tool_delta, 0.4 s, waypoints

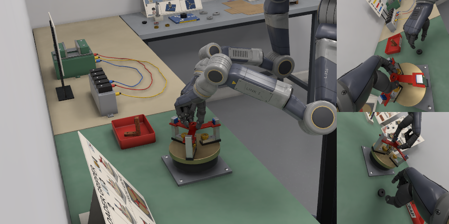R 36 737 1453, -16 98 -11, -44 -18 -88, 27, tips 15 18 124, 15 76 125, 6 44 74, -10 41 66, -21 39 60. L 24 668 1270, -1 100 -1, 75 0 -66, 21, tips 15 -27 124, 24 -62 125, 6 -64 125, -10 -43 56, -22 -42 51. Base. Camera 1673, -3 44 90, 100 8 0

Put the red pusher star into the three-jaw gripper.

R500500500500500500501t500500500m500500500l500500500 L500500510500500500485t501490497i499504499m500505498r500500500l500500500 B500500500
